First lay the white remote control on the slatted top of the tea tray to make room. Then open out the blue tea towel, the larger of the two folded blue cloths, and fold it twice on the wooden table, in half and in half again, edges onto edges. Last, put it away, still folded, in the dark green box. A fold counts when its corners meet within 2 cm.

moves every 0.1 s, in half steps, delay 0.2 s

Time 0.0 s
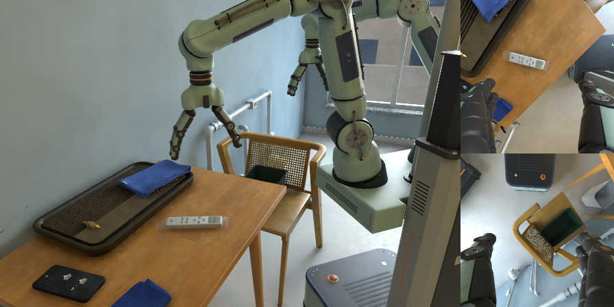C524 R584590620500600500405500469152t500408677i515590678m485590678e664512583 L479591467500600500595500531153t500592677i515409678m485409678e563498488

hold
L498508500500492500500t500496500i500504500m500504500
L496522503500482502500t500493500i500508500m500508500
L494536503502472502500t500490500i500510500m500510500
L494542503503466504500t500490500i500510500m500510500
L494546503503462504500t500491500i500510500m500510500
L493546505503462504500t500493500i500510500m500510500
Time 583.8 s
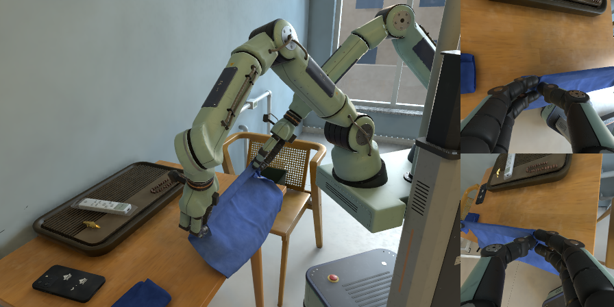C524 R517628512437575480525544586000t500486676i515504678m485505677e630519541 L474629429490591540548469582000t500511677i515493678m485493678e525524467

R425538543509508507500 L428534536497498506500
R425532541509508507500 L426528536497498506500
R425530541509506507500 L424526537497498506500
R425528543509506507500 L425524539497498506500
R423528543509506507500 L425524539497498506500
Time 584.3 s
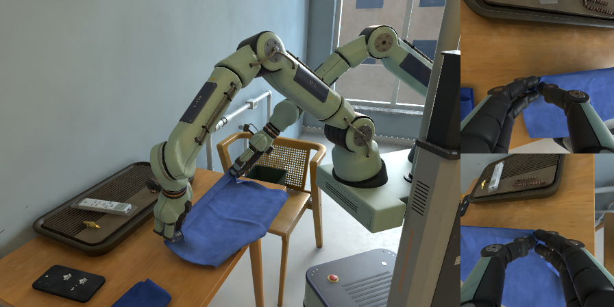C524 R497638522432573490528539588000t500486676i515504678m485505677e617533536 L455639439485591538548473583000t500511677i515493678m485493678e518531470

R423528541509508507500 L424524537497498508500
R425530541509508507500 L426526534497498508500
R427528540507506507500 L428524534
R440522533507504505500 L441518526499498504500
R457518526505504505500 L458512520499498504500
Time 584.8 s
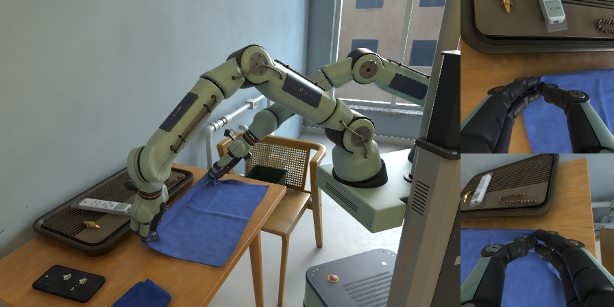C524 R476646533428570499531534589000t500486676i515504678m485505677e604555530 L434647450480591536549477584000t500511677i515493678m485493678e508541474

R480508513 L481504507
R495504507502502502500 L494498499
L499498496498500502500
hold
hold
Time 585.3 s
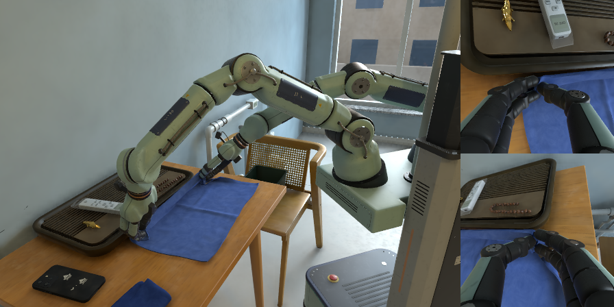C524 R470648536427568501532532589000t500486676i515504678m485505677e601562529 L428649454478591536549478585000t500511677i515493678m485493678e506544475

hold
Le507494489
Le509492481
Le513492478
Le513494478
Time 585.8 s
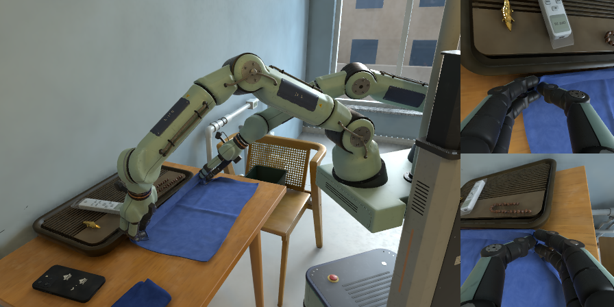C524 R470648536427568501532532589000t500486676i515504678m485505677e601562529 L427649454478591536549479585000t500511677i515493678m485493678e507543474

Le513494476
Le513494476
Le513496476
Le513496476
Le513496476
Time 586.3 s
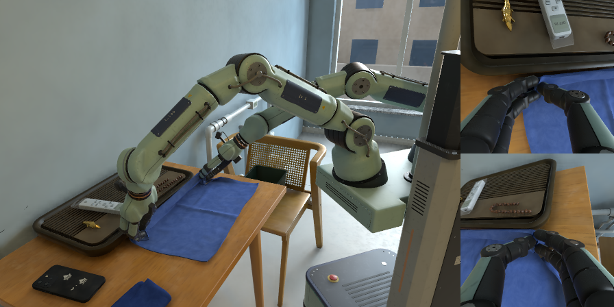C524 R470648536427568501532532589000t500486676i515504678m485505677e601562529 L427649454478591536549479585000t500511677i515493678m485493678e510542468

Le511496478
Le511498478
L503496494e513498478
R510486501 L515478490e520482485
R524464497 L530454486
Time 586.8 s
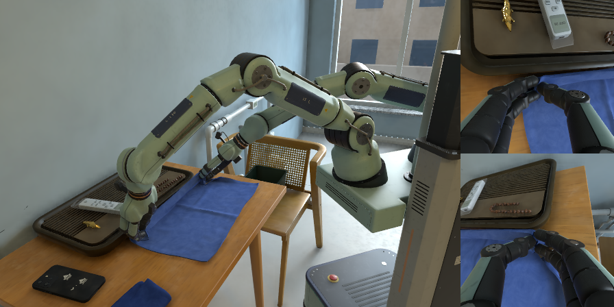C524 R470648536427568501532532589000t500486676i515504678m485505677e601562529 L427649454478591536549479585000t500511677i515493678m485493678e512541464

R537442493 L548434481
R545436492 L559430478
R551442489504498487500 L567436475494494497500
R555452486511494474500 L575446471485488492500
R559468486515492466500e522472455 L581464473479484491500
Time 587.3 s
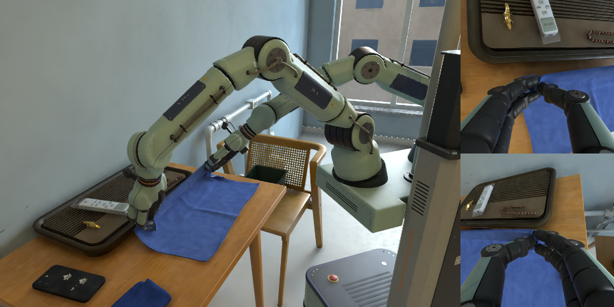C524 R478636534427568501532532589000t500486676i515504678m485505677e606550528 L437636450477591535548479585000t500511677i515493678m485493678e520531463

R563486485515492464500e517486459 L583484472478484489500
R565510485515492462500e507500463 L585508470478484487500
R562528483515492464500e499512466 L583526470478486487500
R553540489514494470500 L573536474483488490500
R546544494509496479500 L561540477487492494500
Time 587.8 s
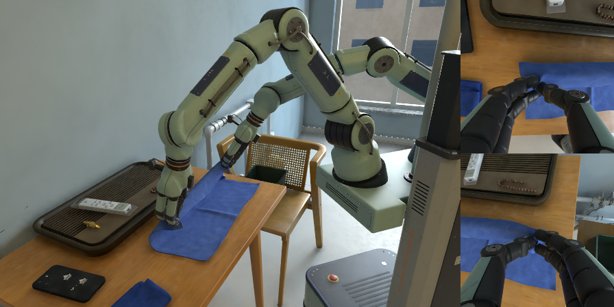C524 R493633529449586505531513594000t500486676i515504678m485505677e612542518 L457632444481597516535491593000t500511677i515493678m485493678e532517473

R538542495506498487500 L548538479
R530540498 L538534483496498499500
R520528501 L526522484
hold
L505500493
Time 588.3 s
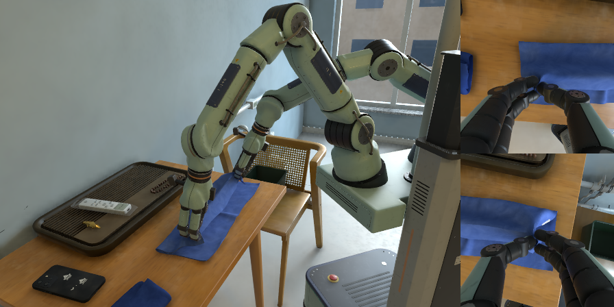C524 R503643526460591508529504596000t500486676i515504678m485505677e612544513 L470642440484598509530496595000t500511677i515493678m485492678e534514474

hold
hold
hold
R507506505494504499500 L507502493486500498500
R513510504484510498500 L513506494471500498500
R515512506480512499500 L514506498465500497500
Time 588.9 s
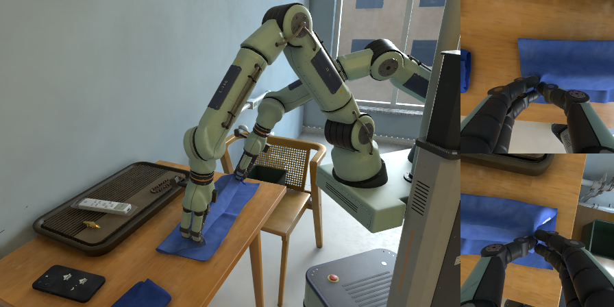C524 R504643525460591507530506595000t500486676i515504678m485505677e613543513 L471643439485599506530499595000t500511677i515493678m485492678e534514475

R515512506480512499500 L514506498465500497500
R512514500484510500500 L511510494471502498500
R512518502488506500500 L511514494480502501500
R510520501 L511518494488500502500
R508522501498502498500 L510522497
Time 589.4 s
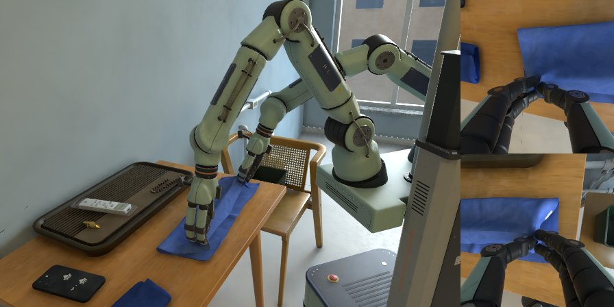C524 R507646524460591496537520591000t500486676i515503678m485505677e613540520 L474646440486598484531520593000t500510677i515493678m485492678e535512481

R504518499 L507516493
R502510502 L505508493498500498500
L503500495
hold
hold
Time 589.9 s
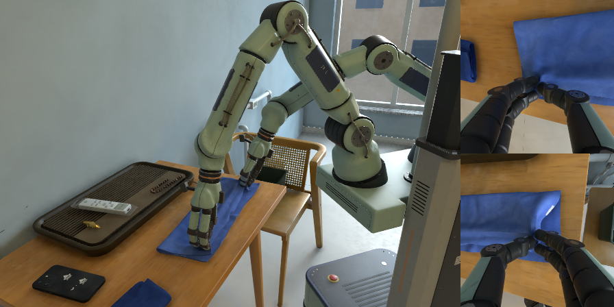C524 R508650524460591495538522590000t500486676i515503678m485505677e612541521 L475650439486597480531523592000t500510677i515493678m485492678e533513481

R501504504499500496500 L503502495505500495500
R500506502499500490500 L503506495513500490500
R498508502498500488500 L501506496514500488500
R498508502499500490500 L502506498515500490500
hold
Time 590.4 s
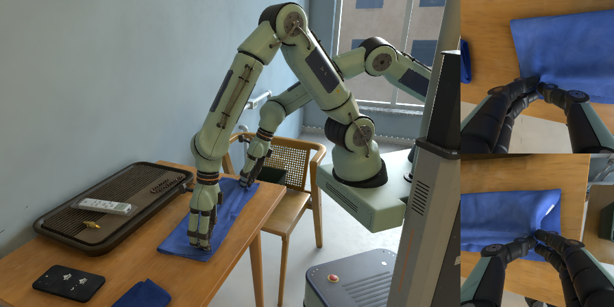C524 R508650523464593494539521590000t500486676i515503678m485505677e611543522 L476651440491599487532515594000t500510677i515493678m485492678e532515479

R500504502 L504500497504500497500
hold
hold
hold
L500498500
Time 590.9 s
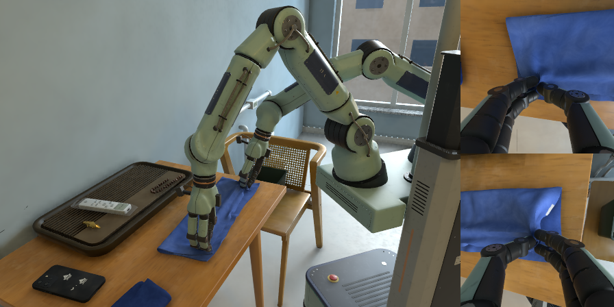C524 R508651524466594493539521590000t500486676i515503678m485505677e610545522 L476651440494599491532510594000t500510677i515493678m485492678e531516477

L500500500
hold
R500502502
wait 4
R510502499498500498500 L504500499500502500500
R525502494497504496500 L512502498500504500500
R537504491495506497500 L518502498500506500500
R541504488495508497500 L520500499500508500500
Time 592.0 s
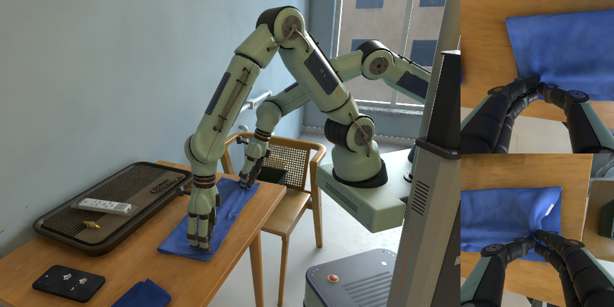C524 R509651523467594492540521589000t500486676i515503678m485505677e610544522 L476651440494599491533510594000t500510677i515493678m485492678e531516477

R541506488495508497500 L518500500500510500500
R541508488495508497500 L518502500500510500500
R543508488495506495500 L518502500500508500500
R543508488495506495500 L518502501500508500500
R543510488495508495500 L520502499500508500500
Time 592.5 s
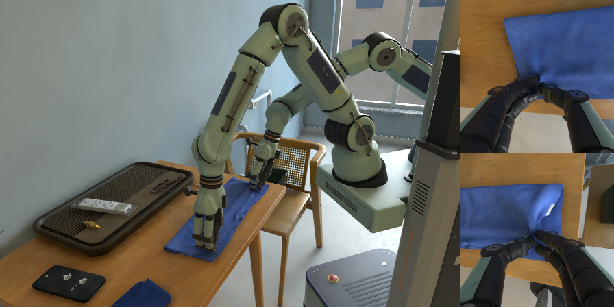C524 R518652521468594491545524586000t500486676i515503678m485505677e614538521 L481652439493599492539510591000t500510677i515493678m485492678e533514477

R544510486495508495500 L520502499500508500500
R545510488495506495500 L518502500500508500500
R541512488495506495500 L516502500500508500500
R531512492 L512502500500506500500
R517510494499502496500
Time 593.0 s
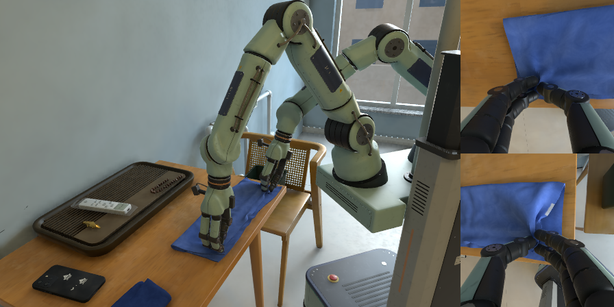C524 R529652517471595488552526582000t500486676i515503678m485505677e620531521 L486652439492599493547510588000t500510677i515493678m485492678e536513477

R508510497 L502502500
hold
R504510499
hold
Re495502511
Re495502521
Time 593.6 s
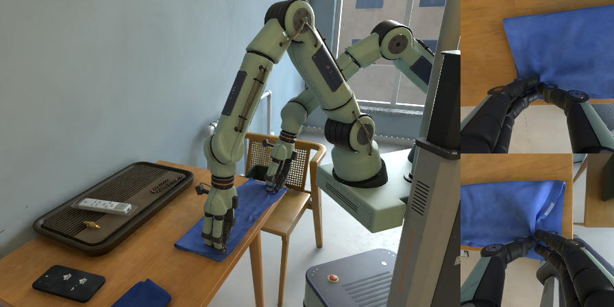C524 R532653517472595488553526580000t500486676i515503678m485504677e620530520 L487652439492599493548510587000t500510677i515493678m485492678e536512477

Re495502525
Re495502525
Re493502525
R504510499503500495500t500517493i500489494m500490495 L500502500502500498500t500481491i500513494m500513494
R504508499509498491500t500506497i500501498m500501498e493512481 L500502498505498493500t500494495i500502497m500502497
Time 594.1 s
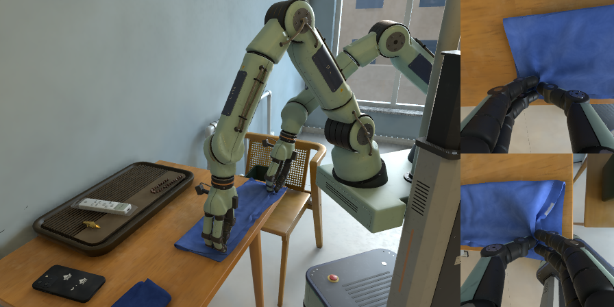C524 R532653517472595488553526580000t500486676i515503678m485504677e620530525 L487652439492599493548510587000t500510677i515493678m485492678e536512477

R502506500514496486500t500493500i500516500m500515500e491518463 L497502496507496491500t500510499i500488499m500488499
R500504502518496485500t500487501i500519500m500520501 L497502496507496491500t500517500i500482500m500482500
R500502502516496486500t500485501i500521501m500522502 L497500496507496491500t500518501i500481501m500481501
R502502502511496490500t500487501i500516501m500520503 L497500494505496493500t500515501i500489501m500490501
R503502506t500492501i500506501m500518503 L495500495504498497500t500510500
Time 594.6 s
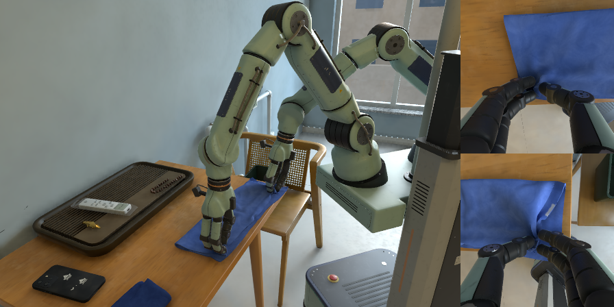C524 R532653517480598496553514584016t500478676i515518677m485514675e618533519 L487652439498600498547503588018t500521676i515481678m485480677e533515475

R503504508t500499500m500515502 L497500494t500506500m500499500
R505504507502500500500t500503499i500498500m500505502 L497500494500500500500t500499500i500501500m500501500
R505504509t500509497i500494498m500496500 L497502492t500490499i500505499m500504499
R505504507t500514496i500490497m500490499 L497500494t500483496i500510497m500509497
R503504508t500514496i500490497m500491499 L497500492t500482494i500512496m500512496
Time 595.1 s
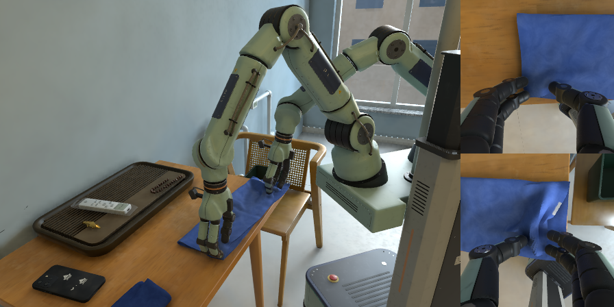C524 R533652518483599499552509585032t500471676i515527678m485525676e618533518 L486652438500600500545500589035t500532676i515475678m485474678e532516474

R503502506t500508498 L495500495t500489497i500508498m500508498
R503502506t500501501i500498501m500498501 L497500494t500499501i500502501m500502501
R503500506t500498502i500501501m500501501 L497500494t500504503i500499502
Rt500497502i500502502m500502502 Li500498502m500498502
Rt500497502m500503502 Lt500503502
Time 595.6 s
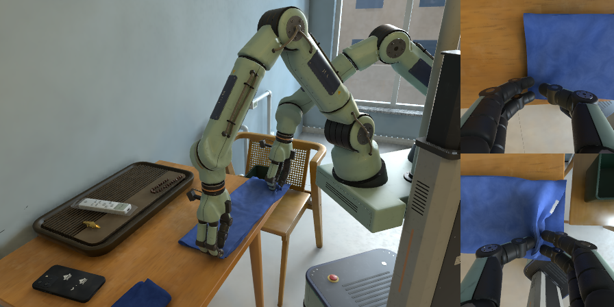C524 R534653520483599499552509585009t500484673i515517676m485514675e618533519 L485652436501600500545500589008t500515673i515485676m485485676e531517473

Rm500503502 Li500499501m500499501
Rt500498501 Lt500502502
Lt500502501
R500500500t500498501i500501501 L500496500
R500482500m500504502 L500482502
R500462500 L500464502
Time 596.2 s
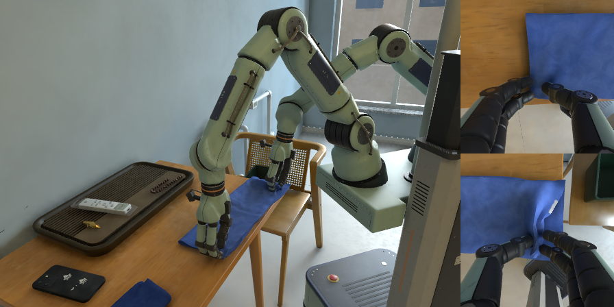C524 R534653520483599499552509585014t500480676i515519677m485515676e618532519 L485652435500600500545500589015t500520676i515483678m485482677e531516473

R496450503500496500500m500502501 L496454503500504500500t500502501i500496501m500497501
R491452505500492500500 L491454505500510500500t500505501i500493501m500494501
R485462508502482500500 L483464510500518500500t500507500i500491500m500492500
R485472508502472502500t500499500i500501500m500503500 L478472515500526500500i500494500m500494500
R483478508502468502500t500495500i500505500m500506500 L476476515500532500500t500503500
